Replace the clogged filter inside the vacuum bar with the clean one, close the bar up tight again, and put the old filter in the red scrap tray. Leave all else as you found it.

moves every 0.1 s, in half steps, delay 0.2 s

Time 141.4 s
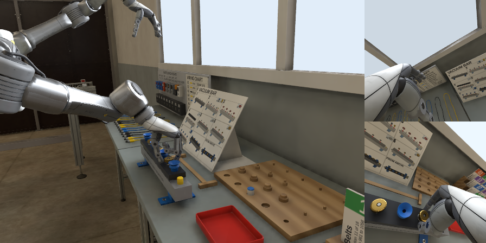C515 R483584455497600502599503490016t515528634i516573636m507547580r489544571e412514381 L459479588501600502415502447104t509510633i525388635m506387635r489387631e365450619

R498498501498558501500
R498496501498562501500
R497498502498562501500
R497498502498542501500
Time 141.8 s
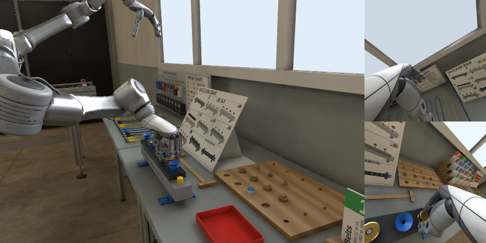C515 R483584455498600503587503451016t515528634i516573636m507547580r489544571e417526388 L459479588501600502415502447104t509510633i525388635m506387635r489387631e365450619

hold
R496496501
hold
hold
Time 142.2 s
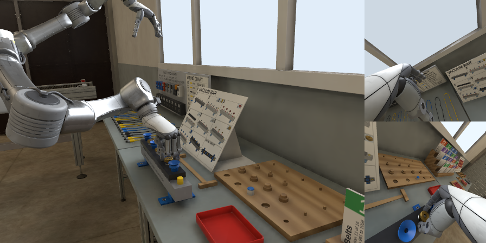C515 R483584455498600503577504436016t515528634i516573636m507547580r489544571e419532392 L459479588501600502415502447104t509510633i525388635m506387635r489387631e365450619

hold
hold
Rt500503500i500495500
Rt501505500i501493500
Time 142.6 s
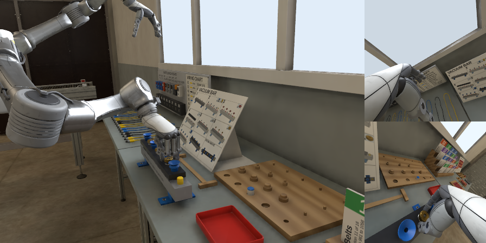C515 R483584455498600502577503436016t515528634i516573636m507547580r489544571e419532392 L459479588501600502415502447104t509510633i525388635m506387635r489387631e365450619

Ri501493499
Rt500501500i500495499
Rt500505499i500492498m500500499r500500499
Rt500509498i501488497m500500496r500500497
Rt501509498
Rt501508498m500500497r500500497
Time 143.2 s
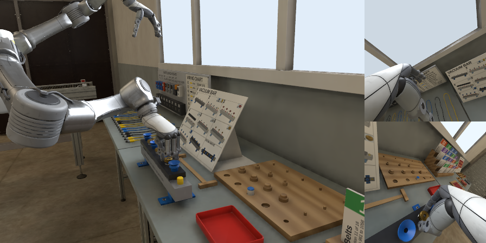C515 R483584455498600502577503436012t515531634i516571636m507547580r489544570e419532392 L459479588501600502415502447104t509510633i525388635m506387635r489387631e365450619

Rt501508498m500500497r500500497
Rt501508498m500500497r500500497
Rt501508498m500500497r500501497
R497498499t501508498m500500497r500501497
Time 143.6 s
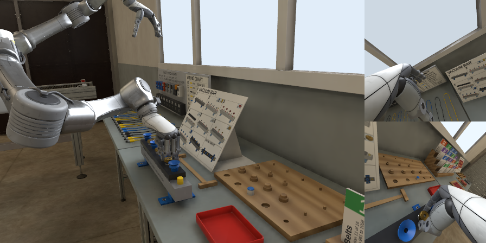C515 R483584455498600502577503436011t515531634i516570636m507547575r489544566e419532392 L459479588501600502415502447104t509510633i525388635m506387635r489387631e365450619

hold
Rt501508498m500500497r500501497
hold
Rt501508498m500500497r500501498
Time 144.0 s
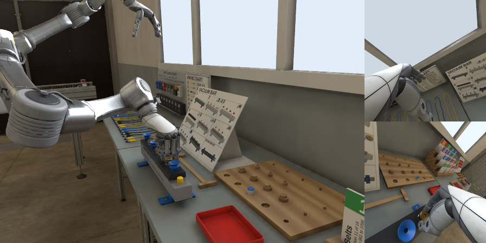C515 R483584455498600502577503436012t515531634i516570636m507548572r489545563e419532392 L459479588501600502415502447104t509510633i525388635m506387635r489387631e365450619

hold
hold
Rt501508498m500501499
hold
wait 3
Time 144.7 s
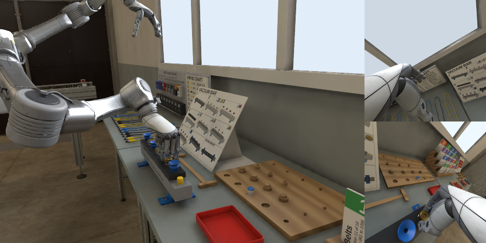C515 R483584455498600502577503436012t515531634i516570636m507549568r489546561e419532392 L459479588501600502415502447104t509510633i525388635m506387635r489387631e365450619

R496498501500490500500
R496498501499466498500
R498496501499448498500
R497496499502440499500
R497496499502440499500
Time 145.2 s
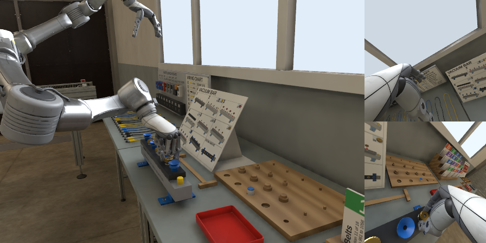C515 R483584455498600501588503452012t515531634i516570636m507549568r489546561e417527388 L459479588501600502415502447104t509510633i525388635m506387635r489387631e365450619

R497498499502440499500
R498496501502442499500
R498496501502442499500
R498496501502442499500
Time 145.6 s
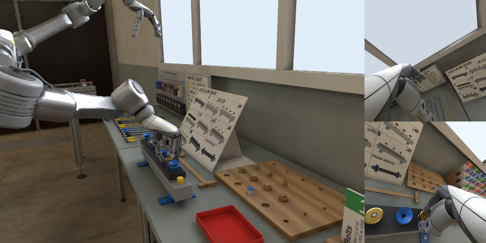C515 R483584455497600500600503492012t515531634i516570636m507549568r489546561e412516381 L459479588501600502415502447104t509510633i525388635m506387635r489387631e365450619

R497496499502442499500
R497496499502452499500
R498496501502472499500
hold
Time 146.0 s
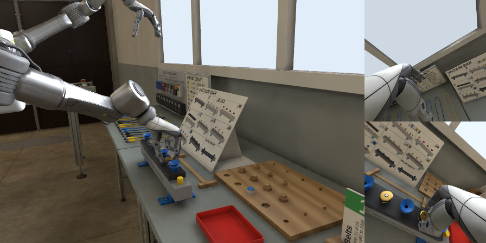C515 R483584455497600499595503530012t515530634i516569636m507549568r489546561e409504378 L459479588501600502415502447104t509510633i525388635m506387635r489387631e365450619

hold
R497498499500500500500
hold
R497496499
hold
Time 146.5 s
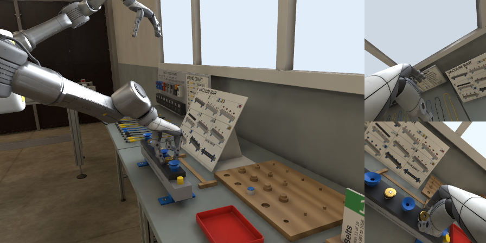C515 R483584455497600500594503534013t515530634i516569636m507549568r489546561e409503378 L459479588501600502415502447104t509510633i525388635m506387635r489387631e365450619

R497494499
hold
hold
R497498499
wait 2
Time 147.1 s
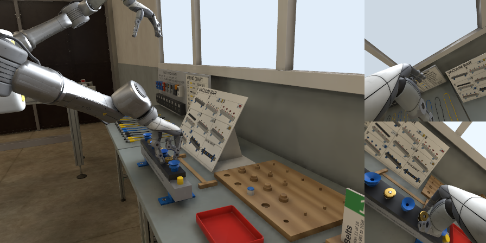C515 R483584455497600500594503534013t515530634i516569636m507549568r489546561e409502378 L459479588501600502415502447104t509510633i525388635m506387635r489387631e365450619

R497496499
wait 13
Rt500505499i501495499
Rt500499500i500499500
Ri500501500
hold
Rt500499500i500501500
Ri500501500
Rt500497500i500503500
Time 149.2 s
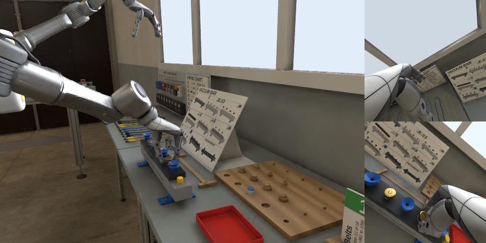C515 R483584455497600500594503534016t515528634i516571636m507549568r489546561e409502378 L459479588501600502415502447104t509510633i525388635m506387635r489387631e365450619

hold
Rt500499500i500503500m500499503r500499503
Rt500501500i500501500m500499507r500499506
Rt500502500i500500499m500498508r500497507
Rm500500506r500499506
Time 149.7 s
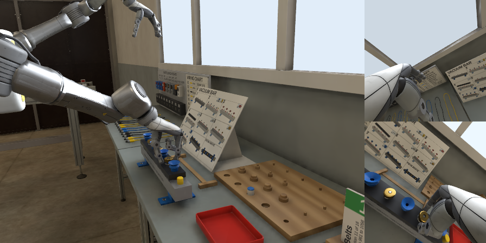C515 R483584455497600500594503534019t515526634i516574636m507547571r489545563e409502378 L459479588501600502415502447104t509510633i525388635m506387635r489387631e365450619

Rm500501504r500499505
Ri500499500m500500502
Rm500500502
Rm499500502
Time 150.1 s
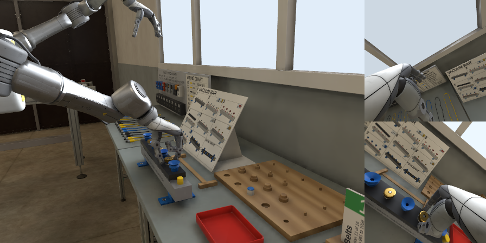C515 R483584455497600500594503534017t515528634i516574635m507547578r489543571e409502378 L459479588501600502415502447104t509510633i525388635m506387635r489387631e365450619

Rm499500502
hold
Rm500500501
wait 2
R496498501500512500500
R496498501500532500500
R496498501500546500500
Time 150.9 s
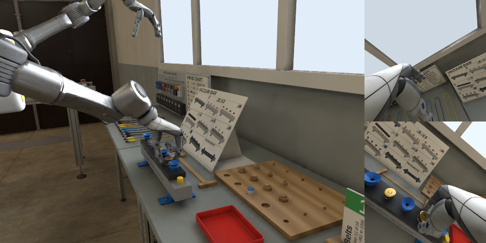C515 R483584455497600500595503532016t515528634i517573635m507547580r489543571e409503378 L459479588501600502415502447104t509510633i525388635m506387635r489387631e365450619

R497498502500552500500
R497498502498554501500
R498496501498556501500
R498498501498558501500
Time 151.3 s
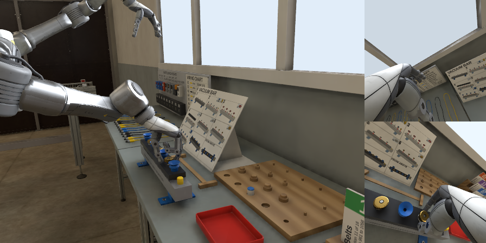C515 R483584455497600501600503498016t515528634i517573635m507547580r489543571e410515380 L459479588501600502415502447104t509510633i525388635m506387635r489387631e365450619

R497498502497560499500
R496498501497562499500
R496498501498562501500
R497498502498554501500
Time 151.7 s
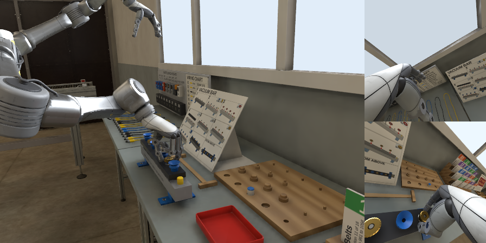C515 R483584455497600502590503457016t515528634i517573635m507547580r489543571e415527387 L459479588501600502415502447104t509510633i525388635m506387635r489387631e365450619

R498498501498532501500
R498498501
hold
hold
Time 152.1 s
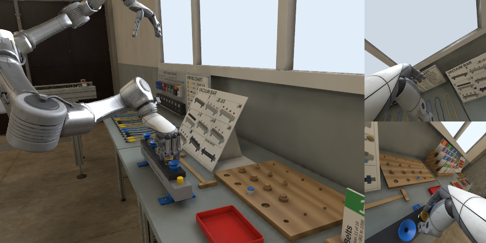C515 R483584455497600503577504436016t515528634i516574635m507547580r489543571e418534393 L460479588501600502415502447104t509510633i525388635m506387635r489387631e365450619

hold
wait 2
Rt501503500i500497500
Rt501505500i500495500
Rt501505500i500495500
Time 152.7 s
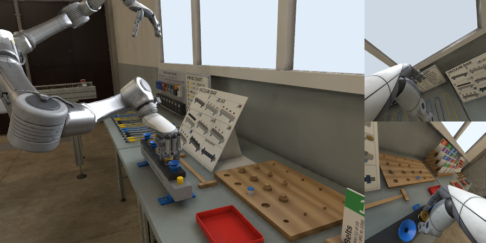C515 R483584455497600502577504436016t515528634i517573635m507547580r489543571e419534393 L459479588501600502415502447104t509510633i525388635m506387635r489387631e365450619

R496496501t501505500i500500499
Rt500503499i500495499
Rt501507498i501491498m500500497r500500498
R497498499t500508498i501489498r500500497
Rm500500496r500500497
